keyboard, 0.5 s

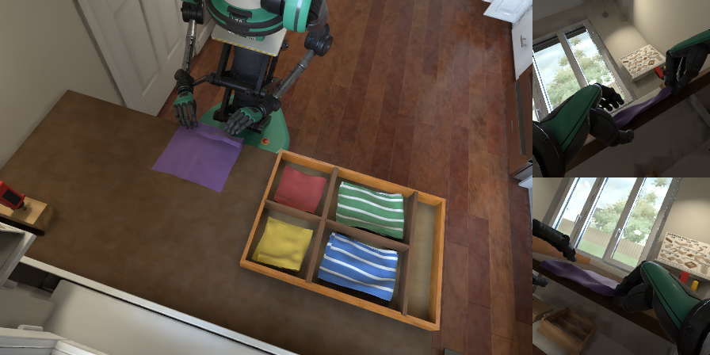R -206 1019 769, 26 57 -78, -7 -80 -60, 0, tips 14 34 126, 22 47 125, 3 51 127, -13 49 123, -27 49 109. L -64 1021 748, -61 45 -65, 27 89 35, 56, tips 15 -11 124, 21 -82 126, 4 -82 126, -12 -82 122, -28 -85 109. Base. Camera 1764, 6 88 47, 100 -7 0

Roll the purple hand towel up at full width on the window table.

L> a6 f2 s20 k4 j1 x1
